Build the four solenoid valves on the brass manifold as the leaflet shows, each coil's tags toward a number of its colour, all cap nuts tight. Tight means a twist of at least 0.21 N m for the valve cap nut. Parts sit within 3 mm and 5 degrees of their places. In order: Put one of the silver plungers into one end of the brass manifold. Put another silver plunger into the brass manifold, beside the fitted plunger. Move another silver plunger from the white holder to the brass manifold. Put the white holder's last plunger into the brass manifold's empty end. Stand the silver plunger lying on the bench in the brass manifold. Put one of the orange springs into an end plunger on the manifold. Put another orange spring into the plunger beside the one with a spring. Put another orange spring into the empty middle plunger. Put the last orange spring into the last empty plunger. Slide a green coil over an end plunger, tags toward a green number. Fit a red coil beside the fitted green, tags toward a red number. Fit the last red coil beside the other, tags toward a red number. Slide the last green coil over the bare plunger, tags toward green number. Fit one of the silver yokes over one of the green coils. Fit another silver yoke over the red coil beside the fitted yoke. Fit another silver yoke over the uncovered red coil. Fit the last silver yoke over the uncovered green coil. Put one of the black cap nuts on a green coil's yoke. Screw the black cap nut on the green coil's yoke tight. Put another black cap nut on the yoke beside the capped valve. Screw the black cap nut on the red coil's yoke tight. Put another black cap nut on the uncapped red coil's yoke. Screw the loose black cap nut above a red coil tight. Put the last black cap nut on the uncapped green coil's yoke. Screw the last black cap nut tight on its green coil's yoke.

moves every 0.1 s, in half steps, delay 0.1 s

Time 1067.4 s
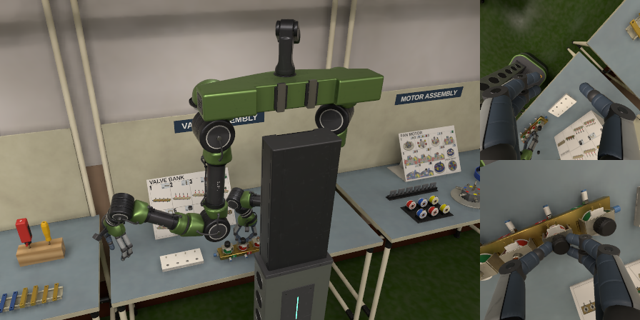C529 R501807612484599501401484504019t500481645i512517646m488517646e570727579 L388746522500600500421500561060t500539645i512462646m488462647e475728539

R500498497498636499500
R500498497499636502500
R498498499499634502500
R498498499499636502500
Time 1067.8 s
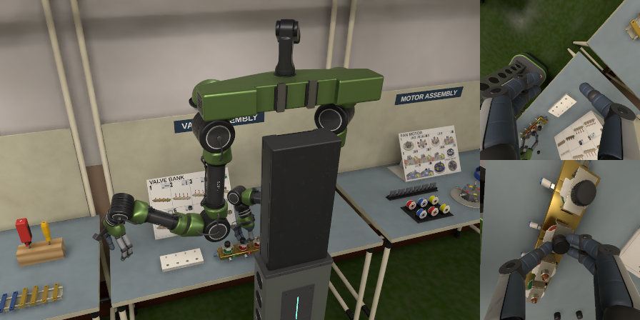C529 R501807611490599512436484576019t500481645i512518646m488517646e570727580 L388746522500600500421500561060t500539645i512462646m488462647e475728539

R498498499500636500500
R499498502500636500500
R499498502499634502500
R500498503500636503500
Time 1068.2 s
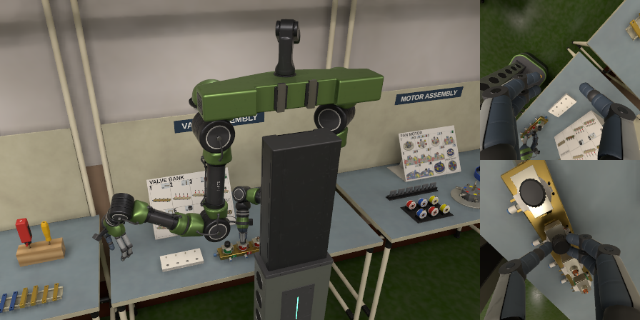C529 R500807611503599515513484598019t500481645i512518646m488517646e574728578 L388746522500600500421500561060t500539645i512462646m488462647e475728539

R500498503502636501500
R502498504502636501500
R502498504502636501500
R504500505503632502500
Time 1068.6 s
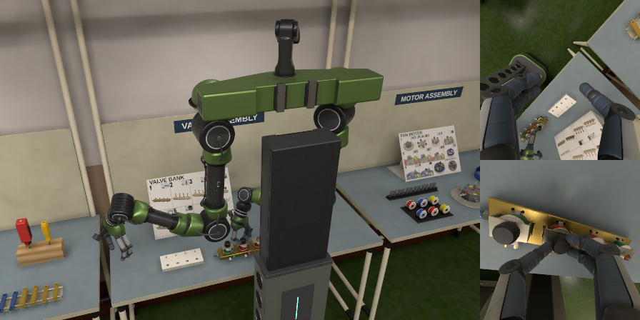C529 R500807611514599508581484557019t500481645i512518646m488517646e579728575 L388746522500600500421500561060t500539645i512462646m488462647e475728539

R505500503504628501500
R503498502504608501500
R503498502503568502500
R504498501502532501500
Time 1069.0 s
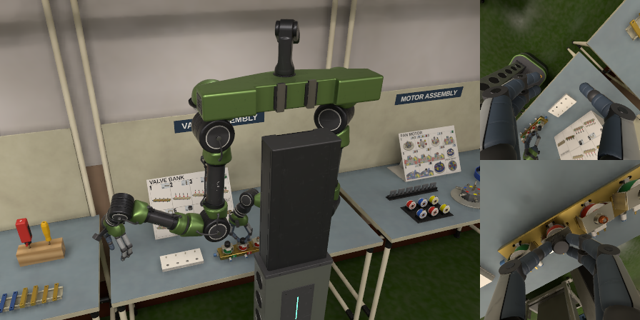C529 R500807612516599496597484484019t500481645i512517646m488516646e583728573 L388746522500600500421500561060t500539645i512462646m488462647e475728539

hold
hold
hold
R506498499503474500500t500507498i500494498m500495498
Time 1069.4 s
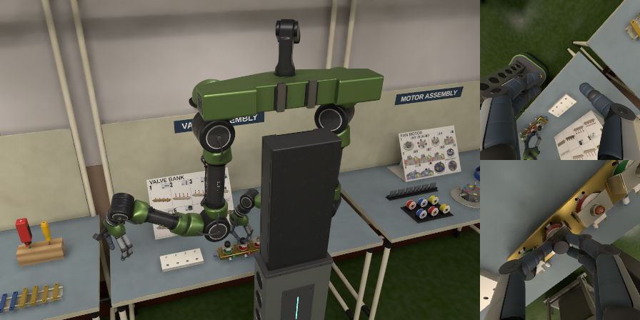C529 R500807612514599494594485470019t500481645i512517646m488517646e584728573 L388746522500600500421500561060t500539645i512462646m488462647e475728539

R506496499503446500500t500501500i500499500m500499500
R506494499501412498500t500499500i500501500m500501500
R504494498500388500500t500498500i500503500m500503500
R504496498500370500500t500498499i500504500m500504500
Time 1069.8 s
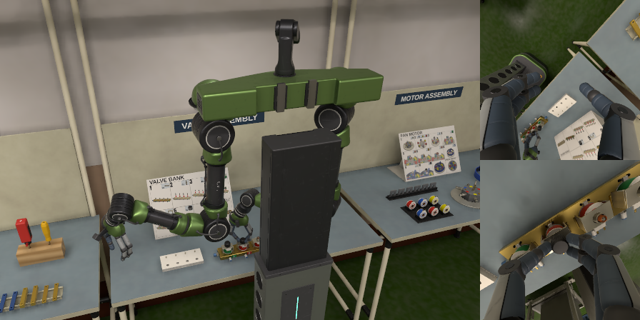C529 R500806612516599499599484496022t500478646i512518647m488517647e583728573 L388746522500600500421500561060t500539645i512462646m488462647e475728539

R503498495499360502500t500496499i500507500m500508500
R503498495499356502500t500496499
R502498497499356502500t500496500
R503498500499356502500t500499500
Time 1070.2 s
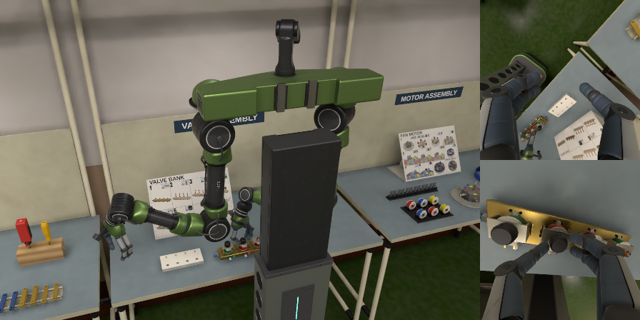C529 R501806611512599511570484570032t500474645i512524646m488523646e579728575 L388746522500600500421500561060t500539645i512462646m488462647e475728539

R503500500499356502500t500500501
R504500498498354499500
R504500498498356499500
R504498501500356497500
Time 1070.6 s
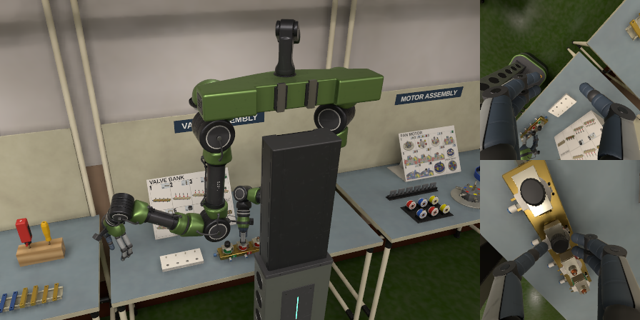C529 R501806611498599516490484598035t500473646i512525646m488525646e573728578 L388746522500600500421500561060t500539645i512462646m488462647e475728539

R504498501501356498500
R504498501501356498500
R504498501500356500500
R503498502500356500500
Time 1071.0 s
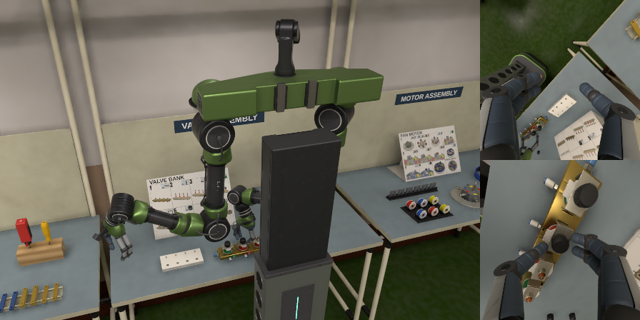C529 R501806611486599509417484554035t500473646i512525646m488525646e570727580 L388746522500600500421500561060t500539645i512462646m488462647e475728539

R503500502501356498500
R503500502501354498500
R503500502501354498500
R504500501503356500500
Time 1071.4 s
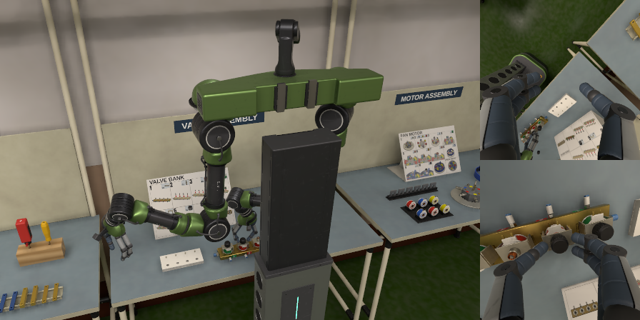C529 R501806612484599495406484470035t500473646i512525646m488525646e571727578 L388746522500600500421500561060t500539645i512462646m488462647e475728539

R502498501502356501500
R500498500502356501500
R500498500502356501500
R500500497502356501500
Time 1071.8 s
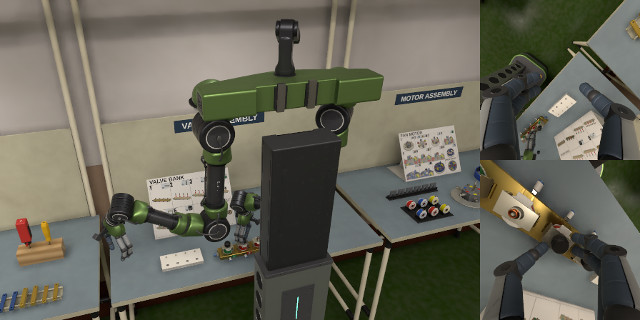C529 R501806612494599485464484408035t500473646i512525646m488525646e576728576 L388746522500600500421500561060t500539645i512462646m488462647e475728539

R500500497500356503500
R498502499500360503500
R498504499500368503500
R497504500502396504500
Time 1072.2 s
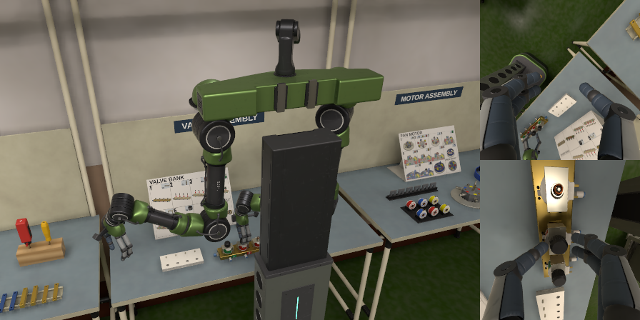C529 R501806612509599486548483414035t500473646i512525646m488525646e582728573 L388746522500600500421500561060t500539645i512462646m488462647e475728539

R499502502502438504500
hold
hold
hold
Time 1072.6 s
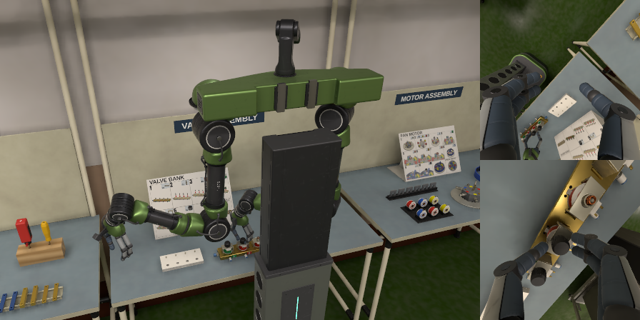C529 R500807612513599492582485445035t500473646i512525646m488525646e584728573 L388746522500600500421500561060t500539645i512462646m488462647e475728539

hold
Rt500506500i500495500m500495500
hold
Rt500506500m500495500
Rt500506500i500495500m500495500
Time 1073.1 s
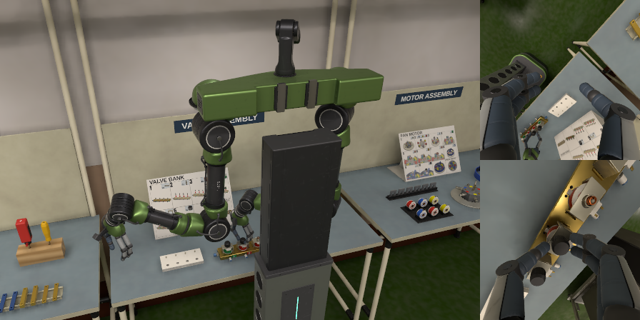C529 R500807612513599492582485445028t500477646i512522646m488522647e584728573 L388746522500600500421500561060t500539645i512462646m488462647e475728539

Rt500503500i500495500m500495500
Rt500500499i500495500m500495500
Rt500502499i500499500m500499500
Rt500508498i500497499m500497499
Rt500513496i500494498m500493498
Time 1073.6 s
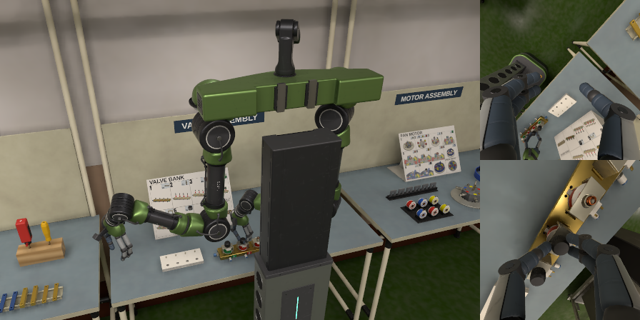C529 R500807612513599492582485445022t500479646i512518647m488518647e584728573 L388746522500600500421500561060t500539645i512462646m488462647e475728539

Rt500516494i500491496m500490496
R504498498500512500500
R504498498500530500500t500514495i500491497m500490496
R506498499498562499500
R506498499498596499500
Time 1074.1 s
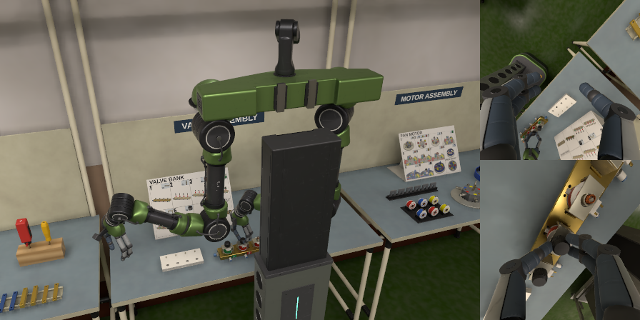C529 R500807612512599491578485440019t500481645i512517646m488518646e584728573 L388746522500600500421500561060t500539645i512462646m488462647e475728539

R507498497500620500500
R507498497500632500500
R507498497501636498500
R505498496501638498500
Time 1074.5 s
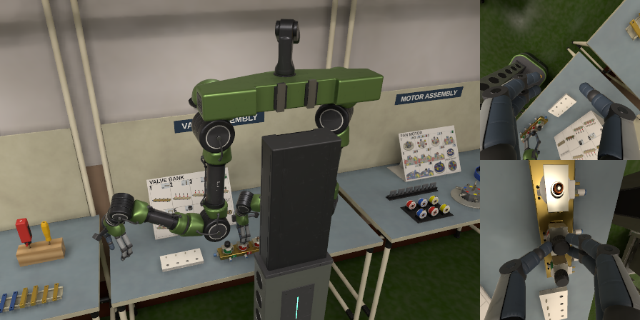C529 R501807612502599484516484403019t500481645i512517646m488518646e580728574 L388746522500600499421500561060t500539645i512462646m488462647e475728539

R505498496501636498500
R503498495501636498500
R503498495500636497500
R503498495498636499500
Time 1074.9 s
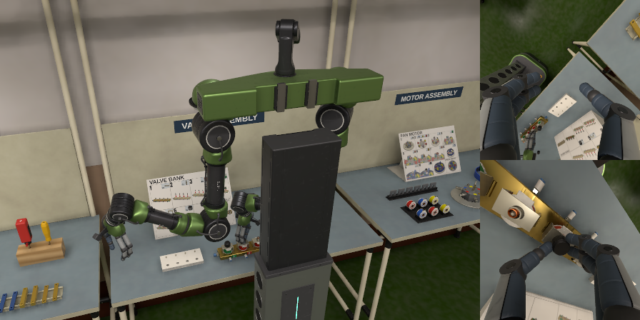C529 R501807612490599488439484423019t500481645i512517646m488518646e574728577 L388746522500600500421500561060t500539645i512462646m488462647e475728539

R501498496498636499500
R501498496498636499500
R501498496498636499500
R501498496498636499500
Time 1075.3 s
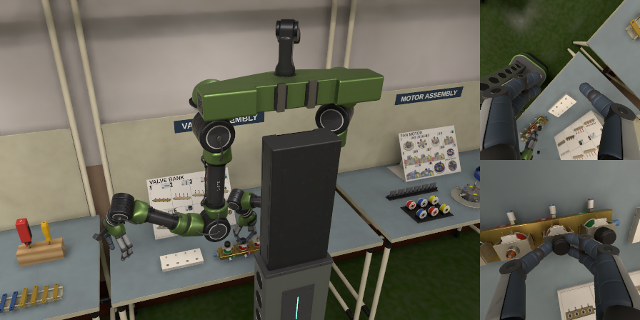C529 R501807612484599497403484483019t500481645i512517646m488518646e570727578 L388746522500600500421500561060t500539645i512462646m488462647e475728539

R500498497498636499500
R500496497498636499500
R498496499500636500500
R498498499499636502500
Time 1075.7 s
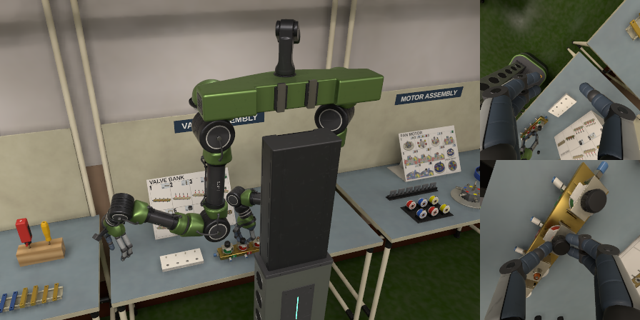C529 R501807611488599510422485560019t500481645i512517646m488518646e569727580 L388746522500600500421500561060t500539645i512462646m488462647e475728538

R498498499499636502500
R498498499499636502500
R500498500499638502500
R499498502499638502500
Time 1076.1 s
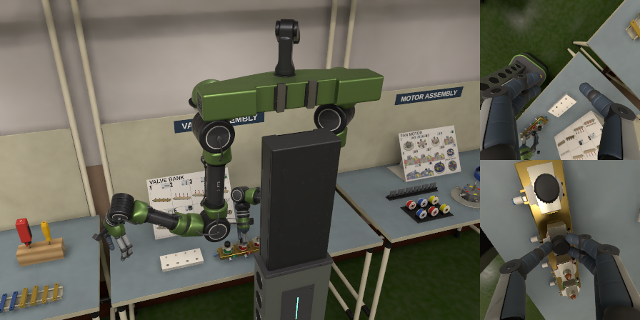C529 R500807611499599516491484598019t500481645i512517646m488518646e572728579 L388746522500600500421500561060t500539645i512462646m488462647e475728539

R500498503499638502500
R500498503502636501500
R503498502502636501500
R503498502502636501500
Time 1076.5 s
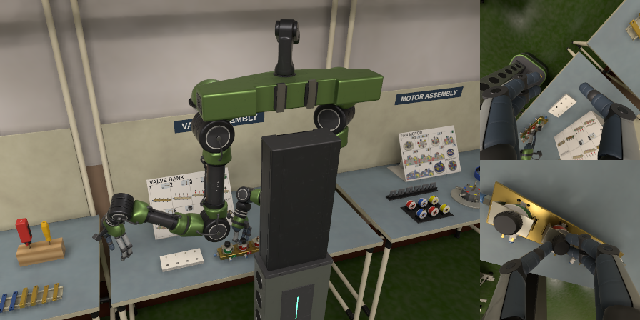C529 R500807611512599511567484572019t500481645i512517646m488517646e578728576 L388746522500600500421500561060t500539645i512462646m488462647e475728539

R503498502502634501500
R504498501502630501500
R504498501503610502500
R503498500503570502500
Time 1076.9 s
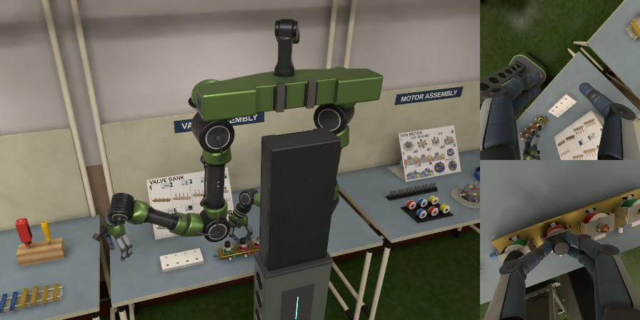C529 R500807612517599499599483500019t500481645i512517646m488517646e582728573 L388746522500600500421500561060t500539645i512462646m488462647e475728539

hold
hold
R504498498500502500500
hold
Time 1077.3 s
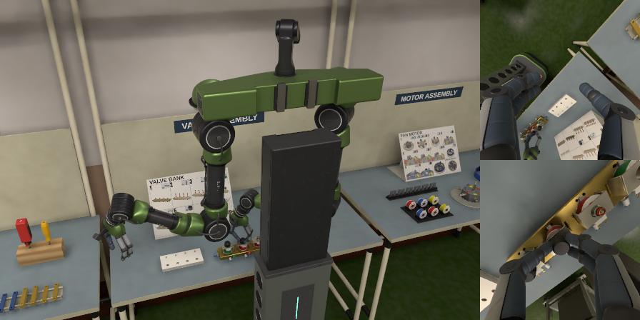C529 R500807612515599495594485470019t500481645i512517646m488517646e584728573 L388746522500600500421500561060t500539645i512462646m488462647e475728539

hold
R505496496500478500500t500508497i500494498m500494498
R503496495500450500500t500501500i500499500m500499500
R503494495500416500500t500499500i500501500m500501500
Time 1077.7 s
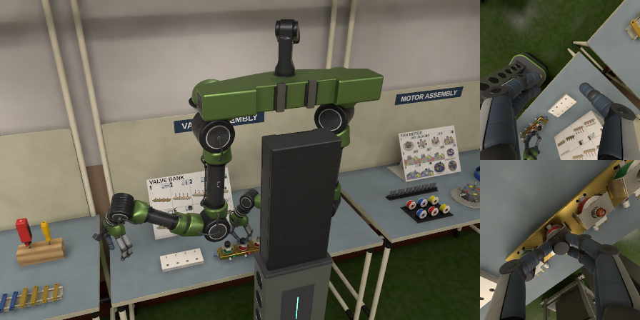C529 R500807612515599497597484481020t500480646i512517646m488517646e584728573 L388746522500600500421500561060t500539645i512462646m488462647e475728539

R503492495500390500500t500498500i500503500m500503500
R503494495500374500500t500498500i500504500m500505500
R502496497499368502500t500496499i500507500m500507500
R501498498499368502500t500495499
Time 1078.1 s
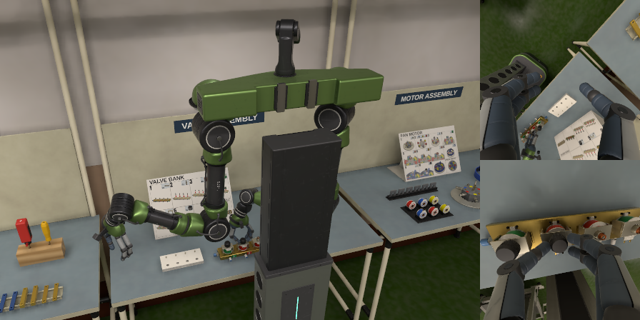C529 R500806611515599507590483541027t500476646i512520647m488521646e582728574 L388746522500600500421500561060t500539645i512462646m488462647e475728539

R501498498499368502500
R501498498499368502500t500499500i500502500
R503500500497368500500
R503502500497368500500m500501500
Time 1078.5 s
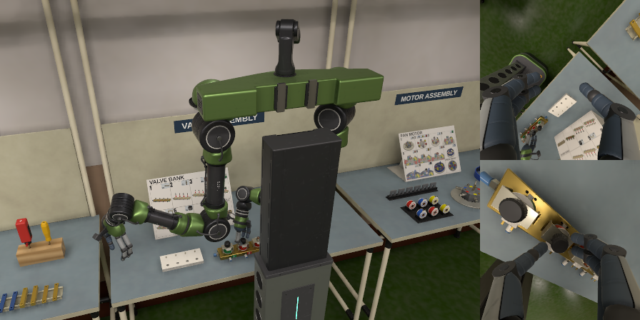C529 R500806611505599515532484593035t500473645i512525647m488525646e577728577 L388746522500600500421500561060t500539645i512462646m488462647e475728539

R506504499498376499500
R505504496498414499500
R502500497498456499500
hold
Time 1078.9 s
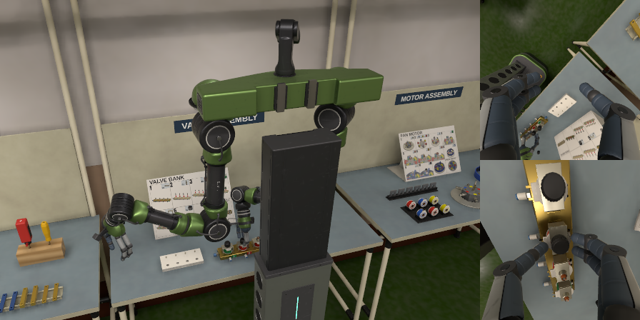C529 R501807611495599514468485594035t500473645i512525647m488526646e572727579 L388746522500600500421500561060t500539645i512462646m488462647e475728539

hold
R503500500
Rt500504500i500496500m500496500
Rt500505500i500495500
Ri500495500m500496500
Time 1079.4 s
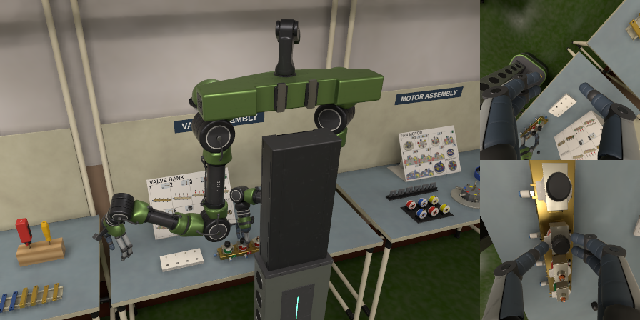C529 R501807611495599514465485593030t500476645i512523647m488523646e571727580 L388746522500600500421500561060t500539645i512462646m488462647e475728539

Rt500505500i500495500m500496500
Rt500505500i500495500m500496500
Ri500495500m500496500
R503498500502502501500t500499500i500499500m500496500
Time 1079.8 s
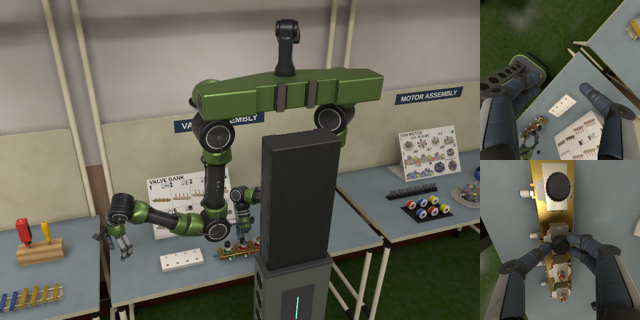C529 R501807611495599514465485593022t500480646i512519647m488520646e571727580 L388746522500600500421500561060t500539645i512462646m488462647e475728539

R503500500502516501500t500505498i500496498m500497499
R503500500502530501500t500515495i500489496m500491497
R503500500500542500500t500524490i500482493m500484494
R503500500500544500500t500525488i500480492m500483493
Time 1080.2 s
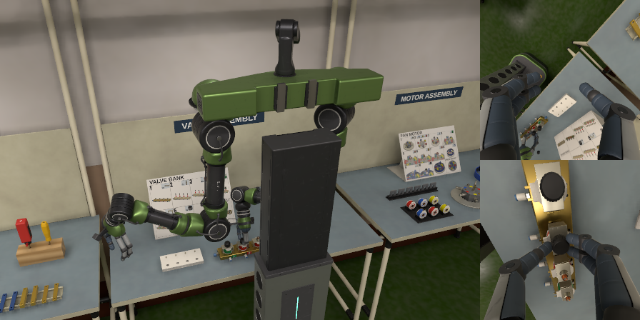C529 R501807611497599515479485597018t500482645i512517646m488517646e572728579 L388746522500600500421500561060t500539645i512462646m488462647e475728539

R502500501500546500500i500479492m500483493
R502500501502546501500
R500500503502546501500
R502500501500546500500
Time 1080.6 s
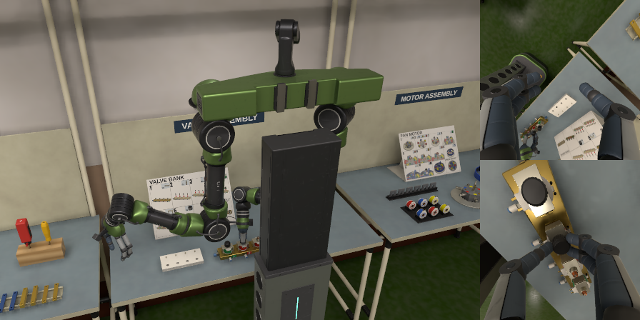C529 R500807611501599515503485599017t500482644i512517646m488517646e573728579 L388746522500600500421500561060t500539645i512462646m488462647e475728539

R500500503500546500500
R502500501500546500500
R502500501502546501500
R500500503502546501500
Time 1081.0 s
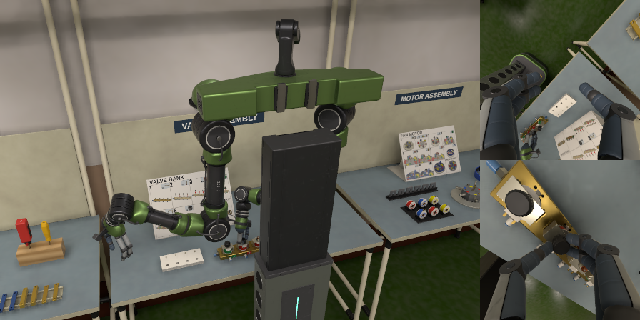C529 R500807611505599514530485594017t500482644i512517647m488517646e575728578 L388746522500600500421500561060t500539645i512462646m488462647e475728539

R502498501502546501500
R503498502499546502500
R502498504500546500500
R502498504500546500500
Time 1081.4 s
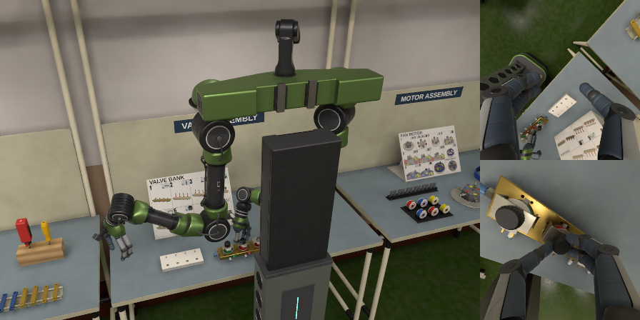C529 R500807611509599512555485582017t500482644i512517647m488517646e577728576 L388746522500600500421500561060t500539645i512462646m488462647e475728539

R503498502502546501500
R503500502502546501500
R503500502502546501500
R503498502500546500500
